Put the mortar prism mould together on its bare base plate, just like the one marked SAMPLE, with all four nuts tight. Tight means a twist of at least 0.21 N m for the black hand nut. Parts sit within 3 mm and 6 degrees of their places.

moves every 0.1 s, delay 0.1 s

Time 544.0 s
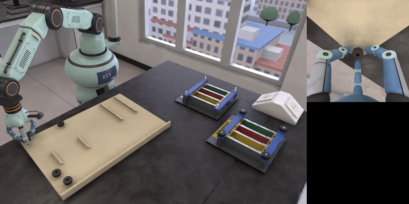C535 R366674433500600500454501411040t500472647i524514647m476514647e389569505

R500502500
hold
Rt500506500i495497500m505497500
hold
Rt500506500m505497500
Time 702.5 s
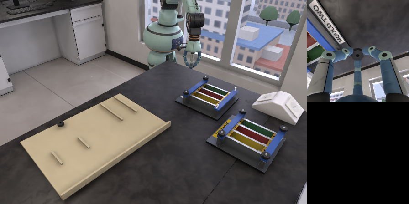C535 R555650556500600501516499599026t500479647i518510647m482510646e545567639

B500504500
B500503500
hold
B506500500
B516500500
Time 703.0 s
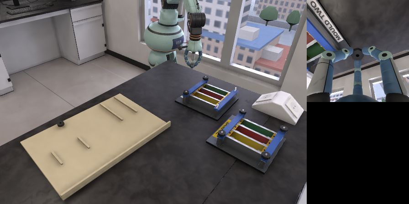C535 R556650558500600501516499599026t500479647i518510647m482510646e547567641

B529500500
B541500500
B551501500
B557501499
B561500499
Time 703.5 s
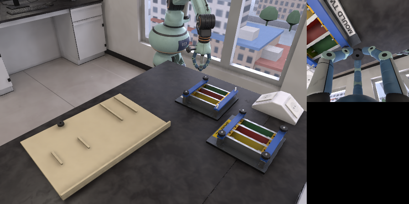C535 R569650546500600501516499599026t500479647i518510647m482510646e560567629

B563500499
B562500500
B559501500
B553501500
B545500499
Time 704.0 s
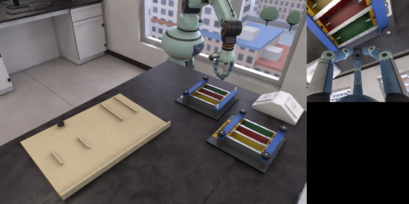C535 R594650523500600501516499599026t500479647i518510647m482510646e585567607

B534500499
B522500500
B509500500
hold
hold
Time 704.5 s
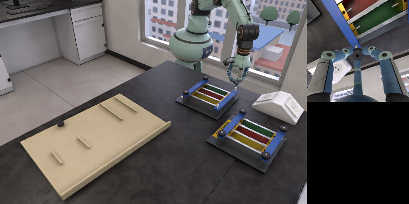C535 R606651512500600501517499599026t500479647i518510647m482510646e597567596

hold
hold
hold
hold
hold
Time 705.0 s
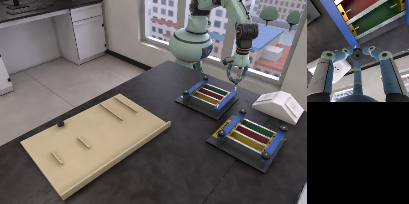C535 R606650513500600501517499599026t500479647i518510647m482510646e597567596

R500492500
R502484499500499500500
R505481497500496500500
R507488496500494500500
R505508497500496500500
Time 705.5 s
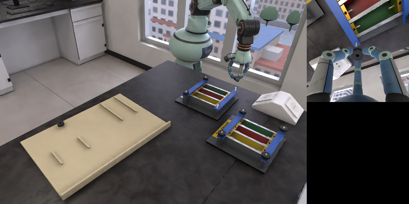C535 R607644512500600501514499599026t500479647i518510647m482510646e597566596

R502527499
R500530500
R500522500
R500511500
hold
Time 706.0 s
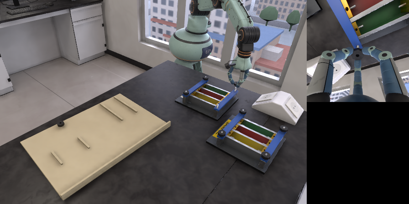C535 R608654511500600501510499599026t500479647i518510647m482510646e598571594

hold
hold
R500501500
R500502501
R500502501
R500501500
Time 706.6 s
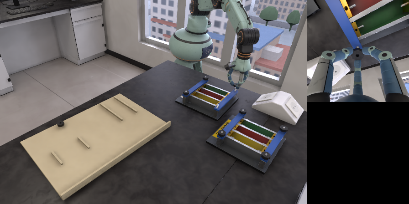C535 R608656512500600501511499599026t500479647i518510647m482510646e598571594

R500502500
R500503500
R500504500
R500504500
hold
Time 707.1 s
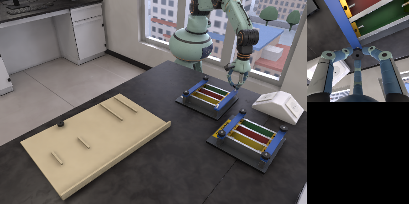C535 R608657512500600501511499599026t500479647i518510647m482510646e598572594

hold
hold
R500502500
R500504500499499500500
R500505500
R500505500500500500500
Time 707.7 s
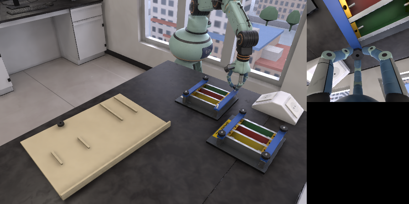C535 R608659512500600500510500600026t500479647i518510647m482510646e598572594

R500504500
R500503500
hold
Rt501511496i490491495m506494497
Rt501512495i488491493m507493496
Rt501513495i487490493m509492495
Rt501512495m510492495
Rt501512495i487489493
R500500499500504500500t501512495
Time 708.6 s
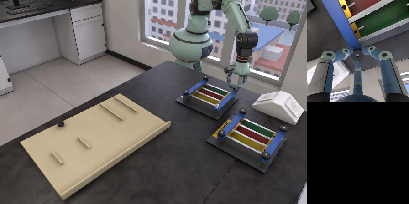C535 R608660512500600500510500600025t500479647i518509647m482510646e598572594

R500500499500523500500t501512495
R500501499500544500500
R500501500500553500500
R500500500500555500500
R500501499500555500500
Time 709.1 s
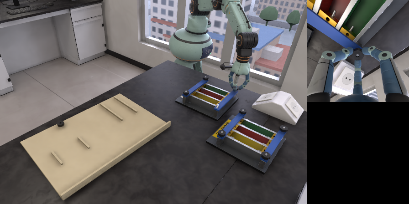C535 R608660512500600500561500580025t500479647i518509647m482510646e598573594

R500501500500555499500
R499500500500555499500
R499501500500554500500
R499501500500555500500
R499500500500555500500
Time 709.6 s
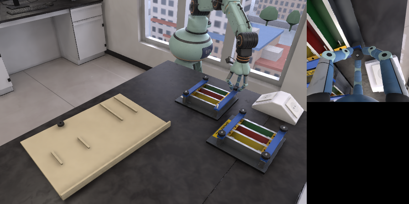C535 R608660512500600500599500488025t500479647i518509647m482510646e598573594

R499501500500556500500
R499501501500556499500
R500501501500555499500
R500501501500555500500
R500500501500554500500
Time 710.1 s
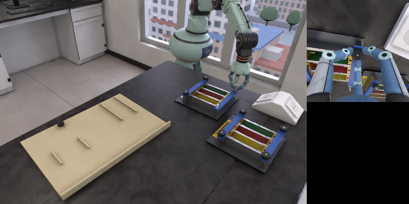C535 R608660511500600500539500408025t500479647i518509647m482511646e598573594

R500501501500556499500t501512495i487490493m509490495
R500501501500555499500
R500500501501555500500
R500501501501555500500
R500501501500555500500
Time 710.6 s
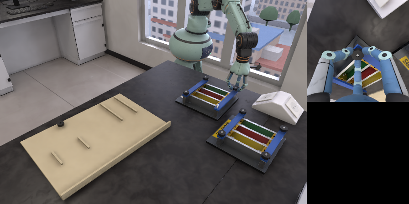C535 R608660511500600500441500419025t500479647i518510647m482510646e598573594

R501500501500556500500
R501501501500555500500
R501501501500555500500
R501500500500554500500
R501501500500555500500
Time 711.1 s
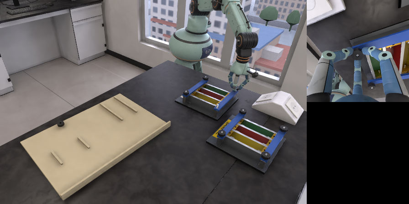C535 R607660512500600500401500511025t500479647i518510647m482510646e598573594

R501501500500555500500
R501500500500554500500
R501501500500550500500t501509496i490492495m507493496
R501501500500532500500t500503499i497497499m503498499
Rt500499500i501500500m499500500
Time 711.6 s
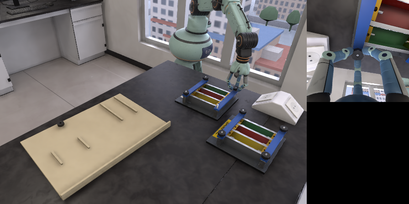C535 R608660512500600501457499590025t500479647i518510647m482510646e598573594

Rt500497500i503502500m497501500
R500501500500500500500t500495500i504502500m495502500
Rt500494500i506504500m494503500
Rt500496500m496503500
Ri502502500
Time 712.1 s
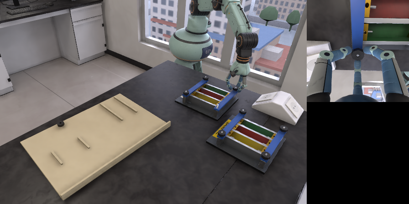C535 R608661512500600501466499594036t500474647i522512647m477512646e598573594

hold
hold
R500500500500477500500
R500500500500454500500
R500500500500445500500
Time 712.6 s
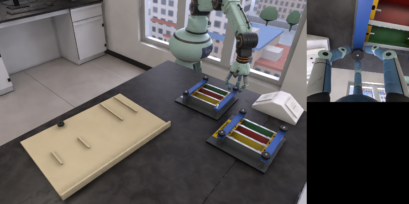C535 R608660512500600501445499584041t500472647i525514647m475514646e598573594

R500500500500445500500
R500500500500445500500
R500500500500445500500
R500500500500445500500
R500500500500445500500
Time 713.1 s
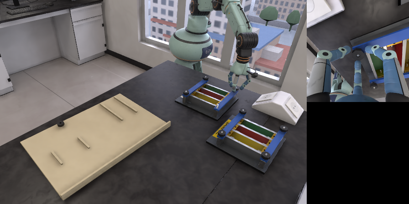C535 R608660512500600501400500495041t500472647i525514647m475514646e598573594

R500500500500445500500
R500500500500446500500
R500500500500445500500
R500500500500445500500
R500500500500446500500
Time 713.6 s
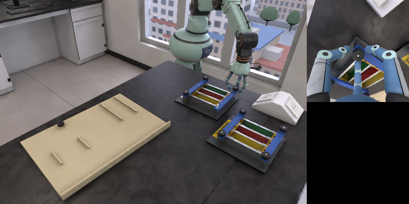C535 R608661512500600500455500411041t500472647i525514647m475514646e598573594

R500500500500446500500
R500500500500445500500
R500500500500445501500
R500500500500446501500
R500500500500445500500
